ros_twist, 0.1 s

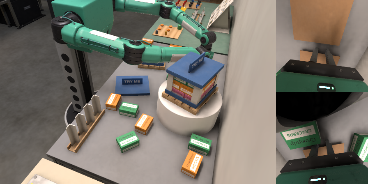R 762 -38 12, -2 -1 -100, -100 4 2, 26. L 771 155 19, -1 1 -100, 100 -3 -1, 26. Base. Camera 813 -1029 778, -29 70 -66, 92 38 0

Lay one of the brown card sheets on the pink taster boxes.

right_twist: {linear: {x: 0.000, y: 0.000, z: 0.000}, angular: {x: 0.00, y: 0.00, z: 0.00}}
right_gripper: {position: 0.026}
left_twist: {linear: {x: 0.000, y: 0.000, z: 0.000}, angular: {x: 0.00, y: 0.00, z: 0.00}}
left_gripper: {position: 0.026}
cmd_vel: {linear: {x: 0.000, y: 0.000}, angular: {z: 0.00}}
